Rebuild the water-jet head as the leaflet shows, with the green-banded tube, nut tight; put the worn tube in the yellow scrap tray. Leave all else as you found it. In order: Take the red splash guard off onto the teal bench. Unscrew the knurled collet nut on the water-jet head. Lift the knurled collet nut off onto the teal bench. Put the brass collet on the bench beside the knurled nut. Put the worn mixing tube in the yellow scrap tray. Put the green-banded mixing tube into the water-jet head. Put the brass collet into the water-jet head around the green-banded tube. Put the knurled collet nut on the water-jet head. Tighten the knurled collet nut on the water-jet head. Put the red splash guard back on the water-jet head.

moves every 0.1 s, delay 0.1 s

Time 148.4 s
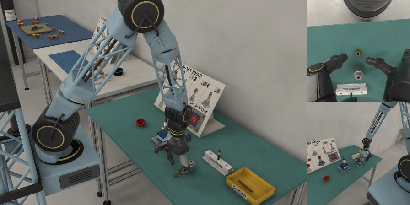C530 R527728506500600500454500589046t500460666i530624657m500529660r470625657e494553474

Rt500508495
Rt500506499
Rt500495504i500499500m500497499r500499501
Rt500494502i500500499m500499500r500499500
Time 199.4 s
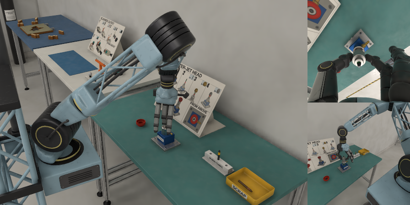C530 R519704567500600500474500403030t500473675i530594676m500526678r470594676e515573469

R499499500500525500500
R499499500500532500500
R499499500500537500500
R499499500500539500500e485484511
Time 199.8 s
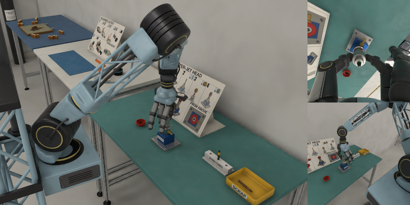C530 R519704567500600499436499423030t500473675i530594676m500526677r470594676e510567474

R499499500500540499500
R499499500500540499500
R499499500500540500500
R499499500500540500500
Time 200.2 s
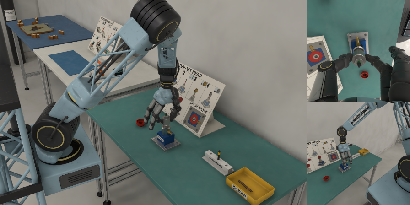C530 R519705567500600499407500464030t500473675i530594676m500526677r470594676e505562478

R499499500500540500500
R499499501500540500500e485489512
R500499500500540500500
R500499500500539500500
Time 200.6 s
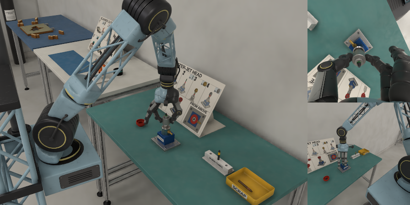C530 R519705567499600500402500522030t500473675i530594676m500526677r470594676e498557484

R500499501500539499500
R500499501500540499500
R499499501500540500500
R499499501500540500500
